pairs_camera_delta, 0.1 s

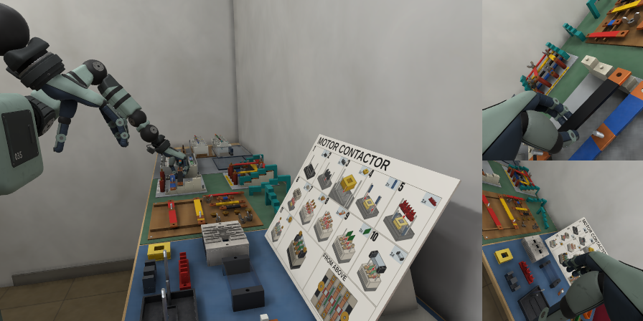R -255 -30 554, 3 97 23, 89 -13 44, 81, tips 13 -10 103, 18 89 104, 3 90 105, -11 90 102. L -246 55 1315, 9 97 22, -98 13 -18, 15, tips 13 -25 104, 21 -52 105, 6 -52 105, -9 -36 47. Base. Camera 394, -4 -97 -23

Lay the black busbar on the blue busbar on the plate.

R: position x=+0 y=+0 z=+0 rotation rx=+0.1 ry=+0.0 rz=+0.0 | L: position x=-1 y=+1 z=+0 rotation rx=-1.9 ry=-1.2 rz=-0.6 grip=-15 thumb thumb_x=+2 thumb_y=-23 thumb_z=-9 index index_x=-2 index_y=+10 index_z=-3 middle middle_x=-1 middle_y=+12 middle_z=-5 ring ring_x=+0 ring_y=+0 ring_z=+0 | base forward=+0 left=+0 turn_left=+0.0
